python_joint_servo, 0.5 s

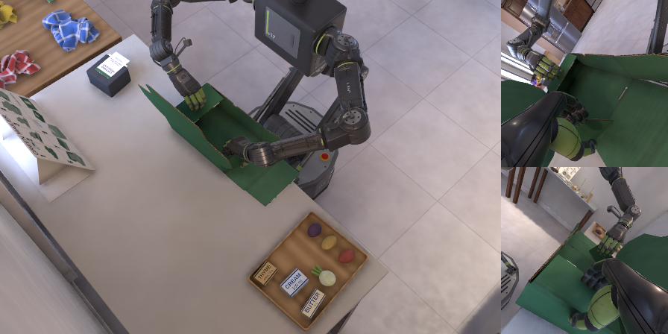R joints 72 51 -75 103 113 -60 -50, 428 -107 882, 0 17 -99, -3 99 17, 54, tips 15 8 124, 22 79 125, 4 76 123, -12 76 122, -28 77 110. L joints 99 50 -115 91 140 -53 -94, 473 169 856, 17 -14 -97, 30 95 -8, 41, tips 15 -19 125, 21 -75 125, 4 -75 125, -13 -76 122, -28 -78 110. Torso joints 346. Base. Camera 1149 892 2506, -36 -35 -87, -72 70 1
right.servo_j([1.259, 0.888, -1.305, 1.799, 1.973, -1.050, -0.870])
right.gripper.move(0.054)
right.move_thumb(0.015, 0.008, 0.124)
right.move_index(0.022, 0.079, 0.125)
right.move_middle(0.004, 0.076, 0.123)
right.move_ring(-0.012, 0.076, 0.122)
right.move_little(-0.028, 0.077, 0.110)
left.servo_j([1.723, 0.879, -1.999, 1.592, 2.440, -0.930, -1.640])
left.gripper.move(0.041)
left.move_thumb(0.015, -0.019, 0.125)
left.move_index(0.021, -0.075, 0.125)
left.move_middle(0.004, -0.075, 0.125)
left.move_ring(-0.013, -0.076, 0.122)
left.move_little(-0.028, -0.078, 0.110)
torso.move(0.346)
base.move(0.000, 0.000, 0.000)

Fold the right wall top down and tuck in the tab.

right.servo_j([1.253, 0.875, -1.328, 1.794, 1.940, -1.046, -0.858])
right.gripper.move(0.052)
right.move_thumb(0.015, 0.013, 0.124)
right.move_index(0.021, 0.081, 0.125)
right.move_middle(0.004, 0.079, 0.125)
right.move_ring(-0.013, 0.076, 0.122)
right.move_little(-0.028, 0.078, 0.110)
left.servo_j([1.723, 0.878, -1.998, 1.588, 2.441, -0.932, -1.642])
left.gripper.move(0.018)
left.move_thumb(0.016, -0.039, 0.121)
left.move_index(0.021, -0.061, 0.124)
left.move_middle(0.004, -0.064, 0.124)
left.move_ring(-0.013, -0.064, 0.122)
left.move_little(-0.027, -0.066, 0.110)
